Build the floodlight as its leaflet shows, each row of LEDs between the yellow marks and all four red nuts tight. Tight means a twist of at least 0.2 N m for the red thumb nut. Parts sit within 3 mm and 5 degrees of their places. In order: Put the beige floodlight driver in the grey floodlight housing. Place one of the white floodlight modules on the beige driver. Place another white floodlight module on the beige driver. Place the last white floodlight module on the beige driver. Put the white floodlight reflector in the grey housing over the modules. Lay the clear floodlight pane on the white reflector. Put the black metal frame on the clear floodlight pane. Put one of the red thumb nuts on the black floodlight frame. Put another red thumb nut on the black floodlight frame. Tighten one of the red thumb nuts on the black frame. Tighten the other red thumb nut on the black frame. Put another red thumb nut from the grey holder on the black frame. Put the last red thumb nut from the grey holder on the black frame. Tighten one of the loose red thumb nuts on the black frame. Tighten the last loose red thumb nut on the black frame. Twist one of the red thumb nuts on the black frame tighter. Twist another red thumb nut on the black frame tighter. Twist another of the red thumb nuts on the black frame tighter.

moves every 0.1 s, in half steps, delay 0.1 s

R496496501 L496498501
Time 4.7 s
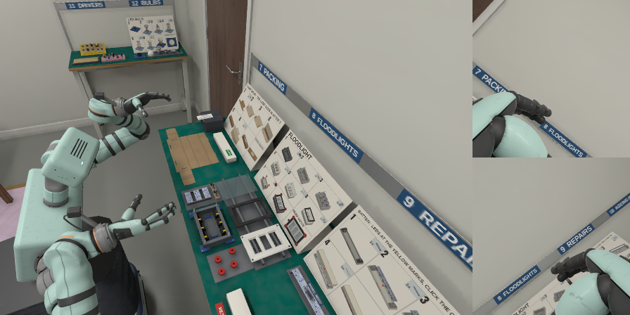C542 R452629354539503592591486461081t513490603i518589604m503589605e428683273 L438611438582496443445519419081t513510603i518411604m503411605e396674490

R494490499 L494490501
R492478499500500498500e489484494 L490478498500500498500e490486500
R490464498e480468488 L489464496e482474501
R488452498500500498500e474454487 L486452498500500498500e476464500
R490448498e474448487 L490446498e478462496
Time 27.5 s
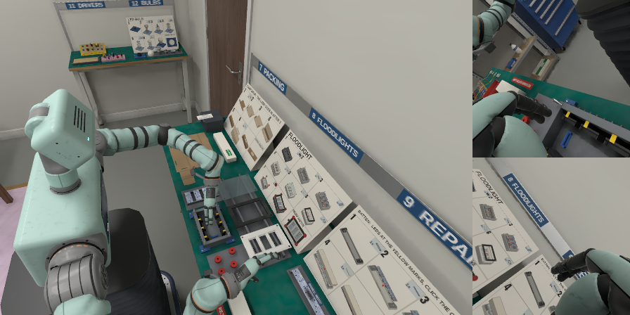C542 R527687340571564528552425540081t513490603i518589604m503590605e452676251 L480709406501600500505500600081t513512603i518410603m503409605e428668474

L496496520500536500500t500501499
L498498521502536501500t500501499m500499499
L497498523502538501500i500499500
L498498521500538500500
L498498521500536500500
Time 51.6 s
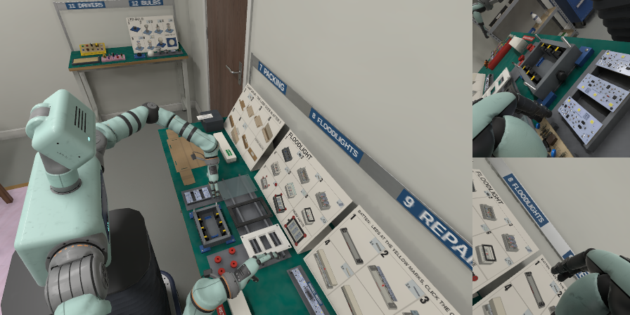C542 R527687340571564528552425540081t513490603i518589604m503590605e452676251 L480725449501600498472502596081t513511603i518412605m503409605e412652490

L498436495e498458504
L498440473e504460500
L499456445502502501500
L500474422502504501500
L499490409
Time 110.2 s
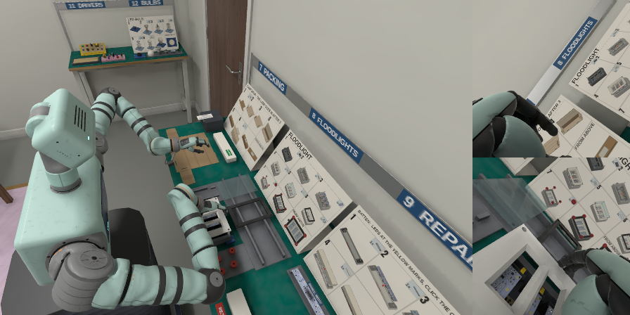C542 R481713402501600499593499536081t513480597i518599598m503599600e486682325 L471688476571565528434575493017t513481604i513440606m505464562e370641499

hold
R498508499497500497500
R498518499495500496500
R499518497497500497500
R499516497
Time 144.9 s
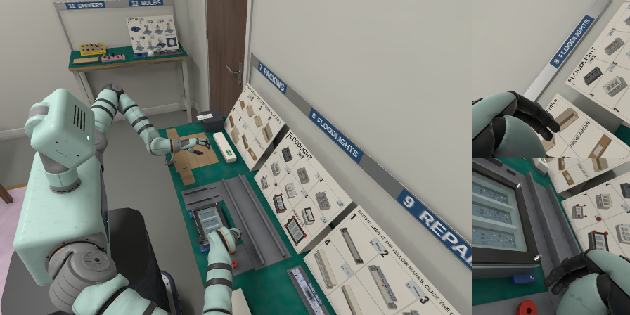C542 R502717375500600500548501588040t513513605i518566605m503566605e485667281 L471688476571565528434575492031t513483604i517439605m503439606e373636498

hold
hold
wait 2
L500496496
hold
hold
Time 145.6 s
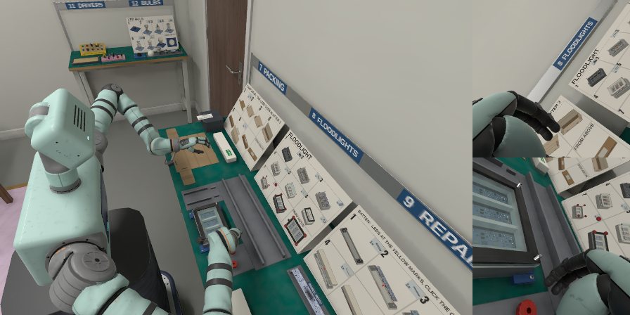C542 R502717375500600500548501588040t513513605i518566605m503566605e485667281 L471688475571564528435575493031t513483604i517439605m503439606e374636498

hold
R499518497
R499538497t500503500i500497500m500497500
R501534498501500498500i500498500m500499500
R498524499t500508499i500495500m500498500
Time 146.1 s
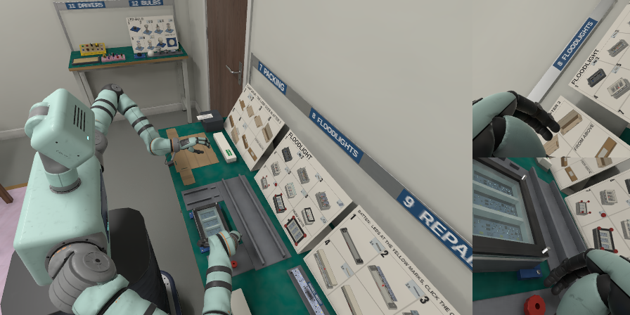C542 R503724375500600500548500588037t513514605i518564605m503564605e484671281 L471688475571565528435575493031t513483604i517439605m503439606e374636498

R498512499t500501500i500499500
Rt500505499i500496499m500497499
Rt500499500i500499500m500498500
Rt500501500i500498500m500498500
Rt500503501i500496501m500493501
Ri500496500m500490500
Rt500504500i500495500m500495500
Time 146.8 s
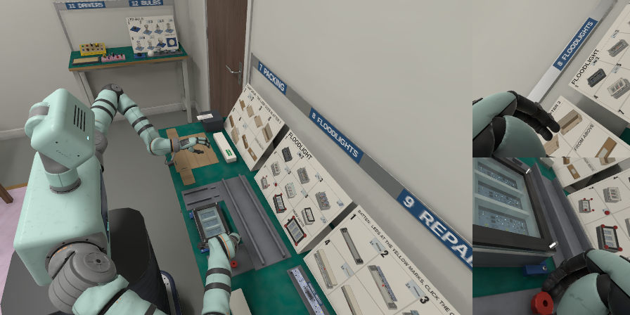C542 R503725375500600500548500588027t513519605i518559606m503559606e484672281 L471688475571564528435575493031t513483604i517439605m503439606e374636498

Rt500505500i500494500m500495500
Rt500502500i500499500m500499500
Rt500506499i500498499m500497499
Rt501510497i499495498m500496498
Rt501513496i499493498
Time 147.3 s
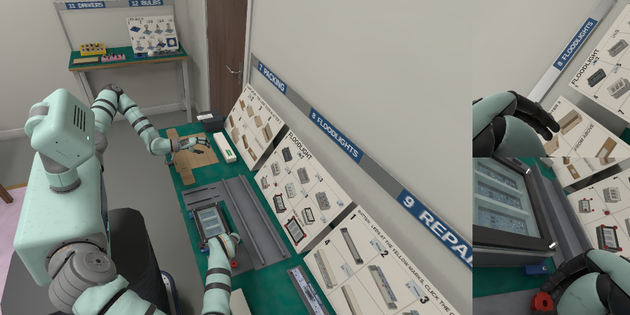C542 R503725375500600500548500588020t513522605i518555605m503554606e484672281 L471688475571564528435575493031t513483604i517439605m503439606e374636498

Rm500496498
Rt500512497i500492498m500494498
hold
Rt500512497i500491498
Rm501494498
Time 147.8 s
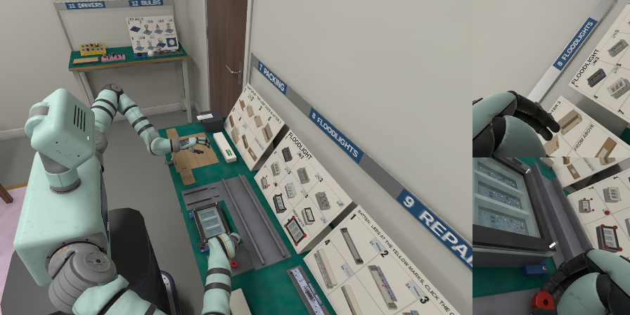C542 R503725375500600500548500588018t513523604i518554605m503554605e484672281 L471688475571564528435575493031t513483604i517439605m503439606e374636498

Rt500514496
hold
hold
R499462497
R497428501500498500500
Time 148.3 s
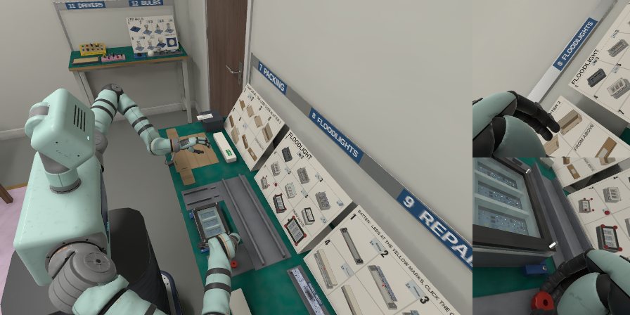C542 R503724375500600500548500588018t513523604i518554605m503554605e484670281 L471688475571565528435575493031t513483604i517439605m503439606e374636498

R491422516500492500500
R486432533500486500500
R479458554500476500500
R472482573500468500500
R469492580500464500500
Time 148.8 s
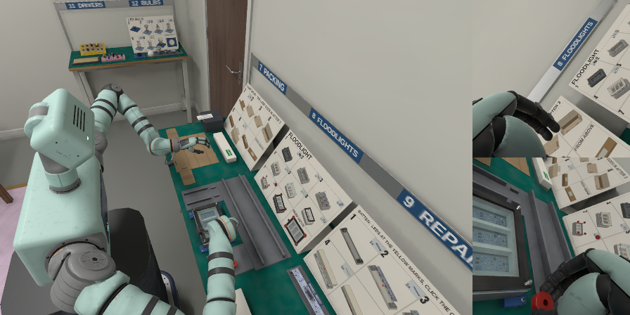C542 R500709382501600500537500593018t513523604i518554605m503554605e489664287 L471688475571564528435575493031t513483604i517439605m503439606e374636498

R467494579502464501500
R467494579502466501500
R467494579500466500500
R467494579500464500500 L499496497
R468494577502466501500
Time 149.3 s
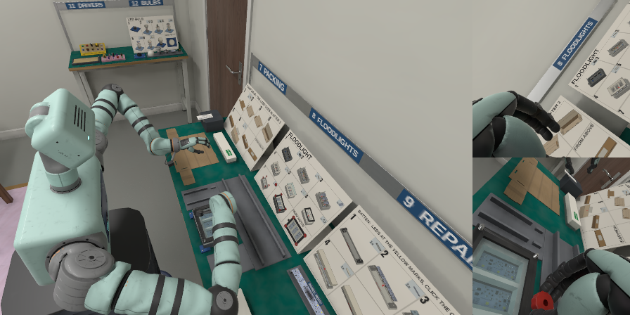C542 R491708408500600499500501600018t513523604i518554605m503554605e494665314 L471688475571565528435575493031t513483604i517439605m503439606e374636498

R473496565503472499500
R480500548503478499500
R487500525502488501500
hold
hold
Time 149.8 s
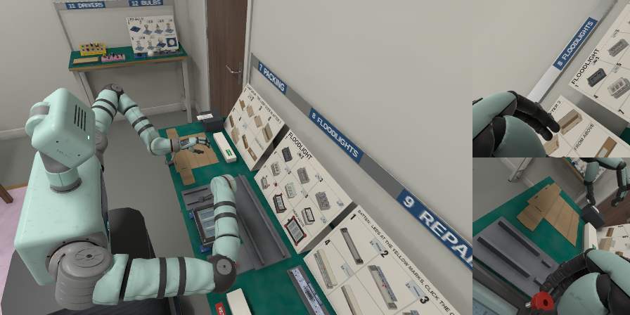C542 R486708422500600500480500598018t513523604i518554605m503554605e492666326 L471688476571565528435575493031t513483604i517439605m503439606e374636498

hold
hold
hold
R500510506
R497520512501500498500
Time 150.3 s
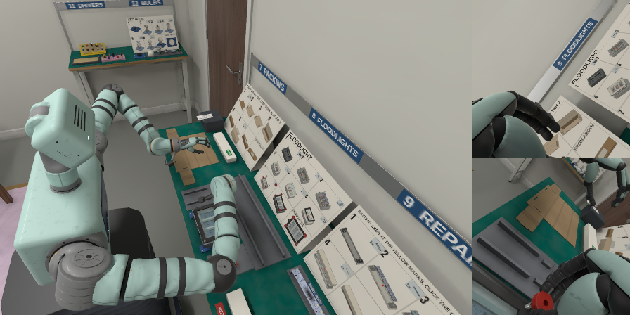C542 R486709422500600500480500598018t513523604i518554605m503554605e492667327 L471688475571564528435575493031t513483604i517439605m503439606e374636498

R499518508
R499512502
R499508497
R497506497
R499504497
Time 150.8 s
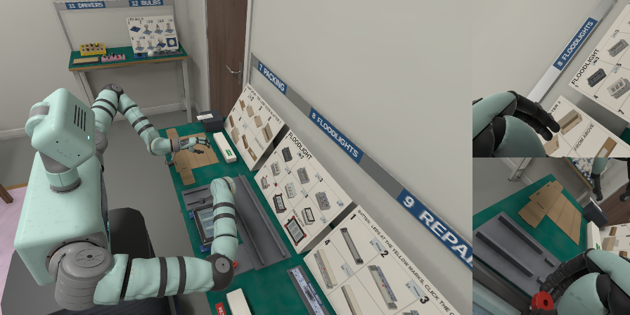C542 R486714424500600500480500598018t513523604i518554605m503554605e491669328 L471688475571564528435575493031t513483604i517439605m503439606e374636498

hold
hold
R499498497
R499500497500502500500t501513496i499492497
R498500499500512500500
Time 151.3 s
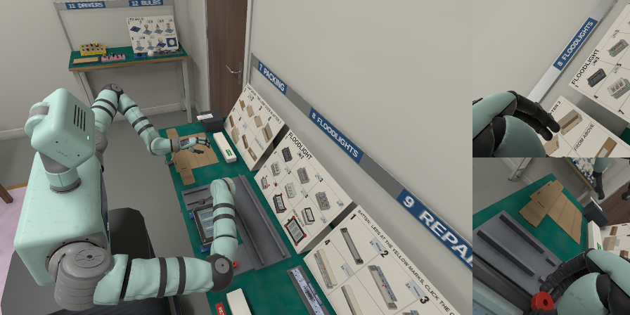C542 R486714424500600500481500598018t513523604i518554605m503554605e491670328 L471688475571564528435575493031t513483604i517439605m503439606e374636498

R498498499500526500500
R501500498500556500500
R500500500500584500500
R498498499500598500500
R500498500501592498500t501511498i499495499m500496499
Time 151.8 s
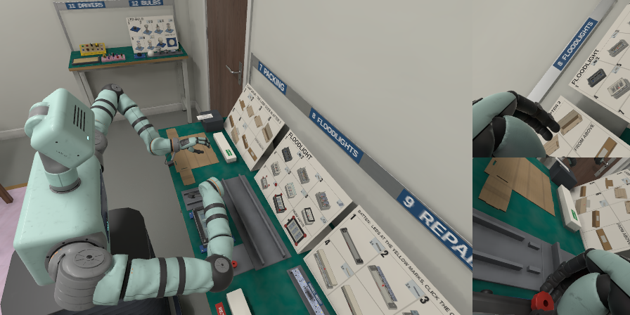C542 R486714424500600499540501592018t513523604i518553605m503553605e490670330 L471688475571564528435575493031t513483604i517439605m503439606e374636498

R500498500501554498500t501504500i500498500m500498500
R498498499501514498500t501500500i500501500m500501500
R499498497500498500500t501500500i500502500m500502500
R499496497500494500500t501499500i500503500m500503500
R499484497t500498500i500503500m500503500
